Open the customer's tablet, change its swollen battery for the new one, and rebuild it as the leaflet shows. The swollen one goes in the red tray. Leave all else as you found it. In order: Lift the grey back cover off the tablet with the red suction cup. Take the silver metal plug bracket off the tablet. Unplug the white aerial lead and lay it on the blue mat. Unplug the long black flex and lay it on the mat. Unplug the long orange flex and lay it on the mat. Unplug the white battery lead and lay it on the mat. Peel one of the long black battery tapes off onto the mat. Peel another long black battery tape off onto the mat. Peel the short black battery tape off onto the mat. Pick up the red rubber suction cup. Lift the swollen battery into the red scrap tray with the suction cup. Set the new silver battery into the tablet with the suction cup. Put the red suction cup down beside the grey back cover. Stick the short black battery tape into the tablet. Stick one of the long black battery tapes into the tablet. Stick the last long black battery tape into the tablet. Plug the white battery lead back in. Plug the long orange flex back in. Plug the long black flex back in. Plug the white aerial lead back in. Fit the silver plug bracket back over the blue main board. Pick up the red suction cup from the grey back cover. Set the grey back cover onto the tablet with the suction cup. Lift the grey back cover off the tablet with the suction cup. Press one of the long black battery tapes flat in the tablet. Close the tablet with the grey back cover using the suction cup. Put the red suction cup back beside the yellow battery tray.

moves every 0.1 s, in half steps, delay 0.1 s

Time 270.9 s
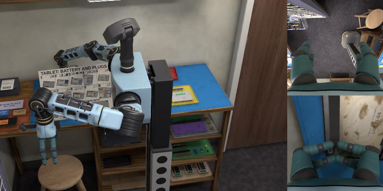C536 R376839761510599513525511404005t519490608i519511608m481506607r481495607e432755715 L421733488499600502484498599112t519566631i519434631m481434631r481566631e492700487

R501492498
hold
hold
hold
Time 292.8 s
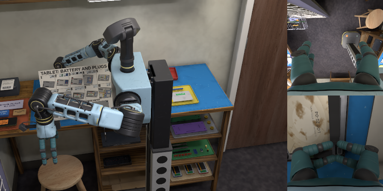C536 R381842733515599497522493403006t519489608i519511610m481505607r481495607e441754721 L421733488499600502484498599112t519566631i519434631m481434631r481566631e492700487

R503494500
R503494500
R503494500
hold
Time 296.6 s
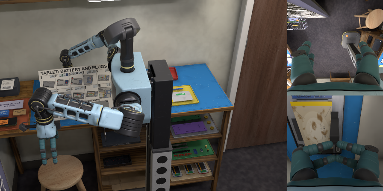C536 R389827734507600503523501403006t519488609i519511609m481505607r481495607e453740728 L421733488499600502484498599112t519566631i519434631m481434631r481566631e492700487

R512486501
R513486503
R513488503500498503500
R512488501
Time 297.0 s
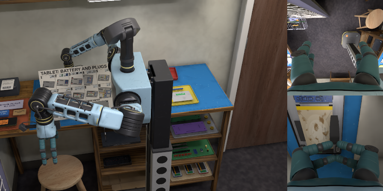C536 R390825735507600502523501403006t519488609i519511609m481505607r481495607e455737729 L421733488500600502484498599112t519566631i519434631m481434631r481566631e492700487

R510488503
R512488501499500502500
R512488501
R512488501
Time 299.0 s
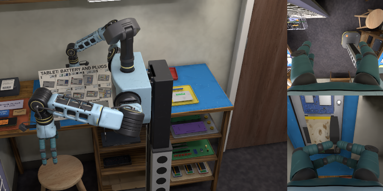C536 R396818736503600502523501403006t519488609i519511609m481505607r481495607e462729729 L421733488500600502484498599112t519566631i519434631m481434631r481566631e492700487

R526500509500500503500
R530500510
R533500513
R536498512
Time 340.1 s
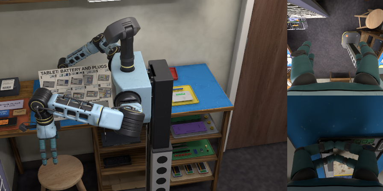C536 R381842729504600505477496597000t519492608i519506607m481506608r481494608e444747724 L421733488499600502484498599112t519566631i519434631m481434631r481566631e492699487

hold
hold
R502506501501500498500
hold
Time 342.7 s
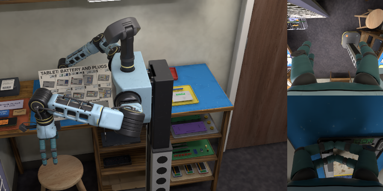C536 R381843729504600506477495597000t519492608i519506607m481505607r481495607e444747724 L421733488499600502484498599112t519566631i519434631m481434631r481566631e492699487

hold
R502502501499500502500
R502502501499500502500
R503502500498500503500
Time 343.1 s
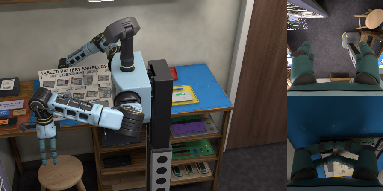C536 R381843729502600506477495597000t519492608i519506607m481505607r481495607e444747724 L421733488499600502484498599112t519566631i519434631m481434631r481566631e492699487

hold
R502502501499500504500
hold
hold
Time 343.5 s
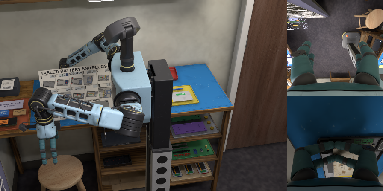C536 R381843729500600505477495597000t519492608i519506607m481505607r481495607e445746724 L421733488499600502484498599112t519566631i519434631m481434631r481566631e492699487

R503500500499500502500
R503500500498500503500
R503502500
R503502500499500504500
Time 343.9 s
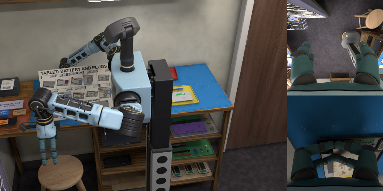C536 R381843729499600504477496597000t519492608i519506607m481505607r481495607e446746725 L421733488500600502484498599112t519566631i519434631m481434631r481566631e492699487

R503502500499500504500
R503500500499500504500
hold
R502502501499500504500
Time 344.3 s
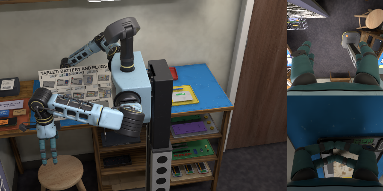C536 R381843729497600504477495597000t519492608i519506608m481505607r481495607e446746725 L421733488499600502484498599112t519566631i519434631m481434631r481566631e492699487

hold
R503502500498500506500
hold
hold
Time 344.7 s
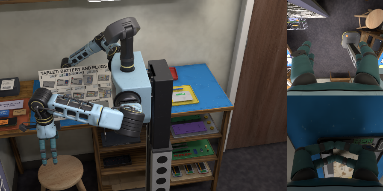C536 R381843729495600504477495597000t519492608i519506608m481505607r481495607e447745725 L421733488499600502484498599112t519566631i519434631m481434631r481566631e492699487

R502502501499500504500
hold
R503502500499500504500
hold
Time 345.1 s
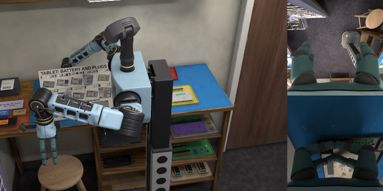C536 R381843729494600503478495597000t519492608i519506608m481505607r481495607e447745726 L421733488499600502484498599112t519566631i519434631m481434631r481566631e492699487

hold
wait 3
R502500501498500503500
R502500501496500505500
hold
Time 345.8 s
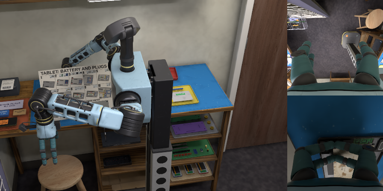C536 R381842729493600503478496597000t519492608i519506608m481505607r481495607e448745726 L421733488499600502484498599112t519566631i519434631m481434631r481566631e492699487

R503500500496500505500
R503500500496500505500
R503500500496500505500
R503500500496500505500
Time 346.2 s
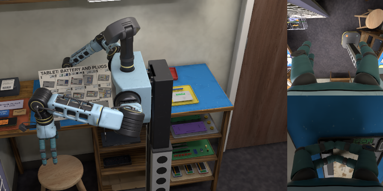C536 R381842729491600501478497597000t519492608i519506608m481505607r481495607e449744726 L421733488500600502484498599112t519566631i519434631m481434631r481566631e492699487

hold
R503498500496500505500
R503500500
R502500501498500506500
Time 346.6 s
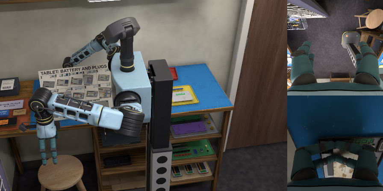C536 R381842729490599499478498597000t519493608i519506609m481505607r481495607e449744726 L421733488500600502484498599112t519566631i519434631m481434631r481566631e492699487

hold
R503500500499500504500t500507495i500489491
hold
hold
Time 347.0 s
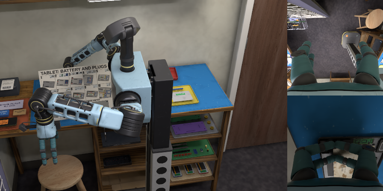C536 R381842729488599499478499597000t519493608i519506609m481505607r481495607e450744726 L421733488499600502484498599112t519566631i519434631m481434631r481566631e492699487

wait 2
R502500501
R502498501498500503500
hold
R503500500498500506500
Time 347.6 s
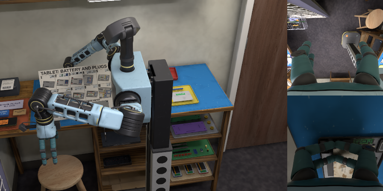C536 R381842729488599498478499597000t519493608i519506609m481505607r481495607e450743727 L421733488499600502484498599112t519566631i519434631m481434631r481566631e492699487

R503500500498500506500
hold
R503500500496500505500
hold
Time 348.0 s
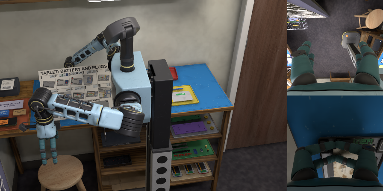C536 R381842729486599497478500597000t519493608i519506609m481505607r481495607e450743727 L421733488499600502484498599112t519566631i519434631m481434631r481566631e492699487

R503498500498500506500
R503498500498500506500
R503500500498500506500
R503500500498500506500
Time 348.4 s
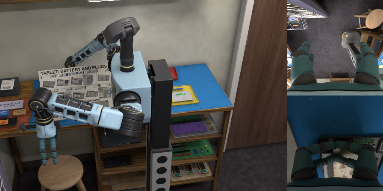C536 R381842729484599496478501597000t519493607i519507609m481505607r481495607e451743727 L421733488500600502484498599112t519566631i519434631m481434631r481566631e492699487

hold
R503498500498500506500
hold
R503500500
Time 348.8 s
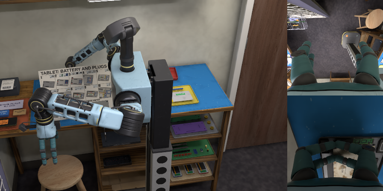C536 R381842729482598495478501597000t519494607i519507610m481505607r481495607e452742727 L421733488500600502484498599112t519566631i519434631m481434631r481566631e492699487

hold
hold
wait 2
R503498500500500500500
hold
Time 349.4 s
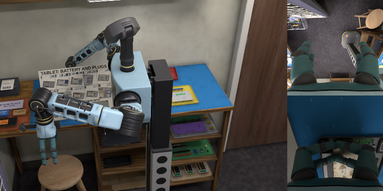C536 R381841729482598495478501597000t519494607i519507610m481505607r481495607e452742727 L421733488500600502484498599112t519566631i519434631m481434631r481566631e492699487

hold
R502496501
R502494501500500500500
hold
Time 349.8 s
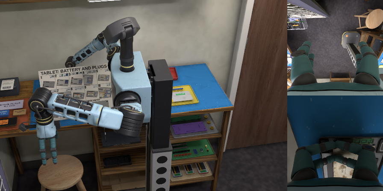C536 R381841729483598495478502597000t519494607i519507610m481505607r481495607e451742727 L421733488500600502484498599112t519566631i519434631m481434631r481566631e492699487

R500494500501500498500
R502494501501500498500
hold
R502492501500500497500
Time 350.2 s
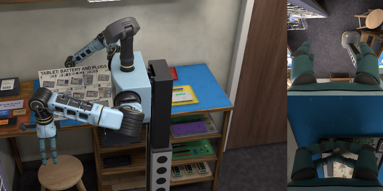C536 R381841730484599495478501597000t519494607i519507610m481505607r481495607e451742727 L421733488500600502484498599112t519566631i519434631m481434631r481566631e492699487

hold
R501492498500500497500
R501494498501500498500
hold
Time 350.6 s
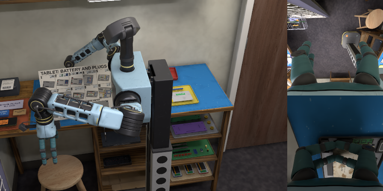C536 R381840730486599495478502597000t519494607i519507610m481505607r481495607e451743727 L421733488500600502484498599112t519566631i519434631m481434631r481566631e492699487

hold
hold
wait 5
Rt500505497i500488489m500490492r500511492
R502498497499500504500
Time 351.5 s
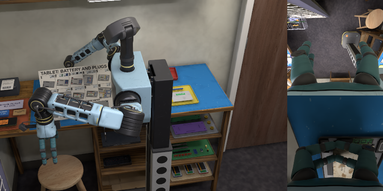C536 R381840730486599495478502597000t519494607i519507610m481505607r481495607e451743727 L421733488500600502484498599112t519566631i519434631m481434631r481566631e492699487

R502500497
R504502498499500504500t500505497i500490491m500489492
R504504498499500504500
R503504500499500504500
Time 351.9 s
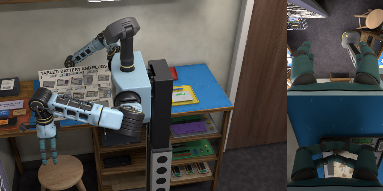C536 R381841729483598495478501597000t519495606i519505608m481505608r481495608e451742727 L421733488499600502484498599112t519566631i519434631m481434631r481566631e492699487

R503502500499500504500
R503502500499500504500
hold
hold
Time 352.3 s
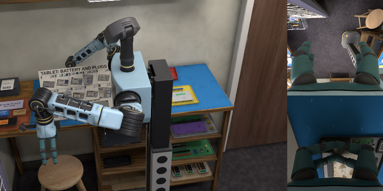C536 R381841729481598494478501597000t519495606i519505608m481505608r481495608e452742727 L421733488499600502484498599112t519566631i519434631m481434631r481566631e492699487

hold
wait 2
R501500498499498502500
hold
R501502498500496503500
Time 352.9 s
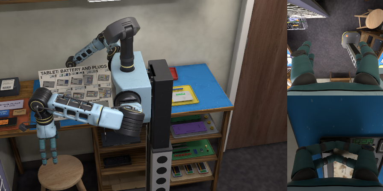C536 R381841729481598494477502597000t519495606i519505608m481505608r481495608e452742727 L421733488499600502484498599112t519566631i519434631m481434631r481566631e492699487

hold
hold
R503502500499498502500
R503500500499496502500
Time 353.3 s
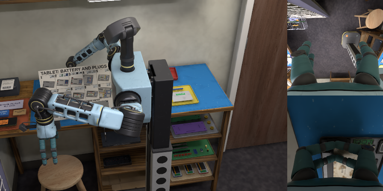C536 R381841729480598494475501597000t519495606i519505608m481505608r481495608e452742727 L421733488499600502484498599112t519566631i519434631m481434631r481566631e492699487

hold
R501502498500496503500
hold
R501500498500496503500
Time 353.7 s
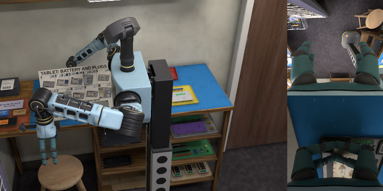C536 R381841729479598493473501596000t519495606i519505608m481505608r481495608e452742728 L421733488499600502484498599112t519566631i519434631m481434631r481566631e492699487

hold
hold
R503502500
hold
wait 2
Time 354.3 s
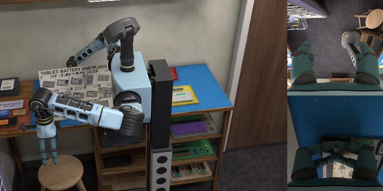C536 R381841729479598493472501596000t519495606i519505608m481505608r481495608e453742728 L421733488499600502484498599112t519566631i519434631m481434631r481566631e492699487

hold
R501500498
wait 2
R503496500500500497500
R504494498502500494500t500503499i500493494m500493495r500507495
R502492497503498490500t500499501i500500498m500499499r500501499
R502492494504498485500t500496502i500504500m500504501r500496501
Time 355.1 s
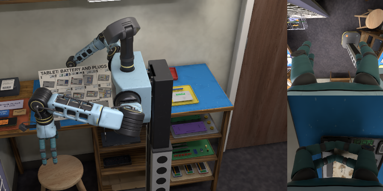C536 R381841729482598494472501596000t519494607i519506609m481505608r481494608e452742727 L421733488499600502484498599112t519566631i519434631m481434631r481566631e492699487

R503494492505498484500t500496502i500504500m500504501r500496501
R503496492506498482500
R503498492506498482500m500502500
R503500492505498481500
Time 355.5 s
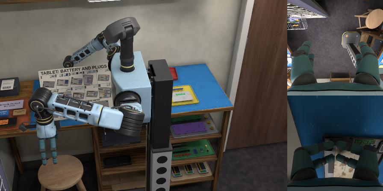C536 R382840728492600496471501596003t519490609i519509609m481509609r481491609e450743727 L421733488499600502484498599112t519566631i519434631m481434631r481566631e492699487

R504500491503500482500
R504500491505500484500
R505498494505500486500
R504498495503498490500
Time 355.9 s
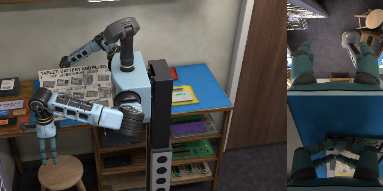C536 R383840726502600499471502596003t519490609i519510609m481510609r481490609e446745725 L421733488499600502484498599112t519566631i519434631m481434631r481566631e492699487

R502498497
hold
R501500498501500498500
hold
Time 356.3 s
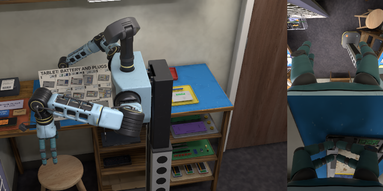C536 R383840726504600499470502595003t519490609i519510609m481510609r481490609e445746725 L421733488499600502484498599112t519566631i519434631m481434631r481566631e492699487

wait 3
R503500500
R503502500
R504504501
hold
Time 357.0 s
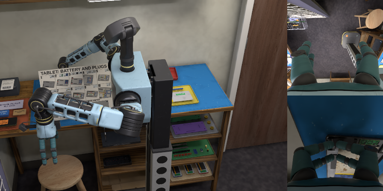C536 R383841726505600500470502595003t519490609i519510609m481510609r481490609e445746724 L421733488499600502484498599112t519566631i519434631m481434631r481566631e492699487

R503502500
R503502500
R504504498
hold
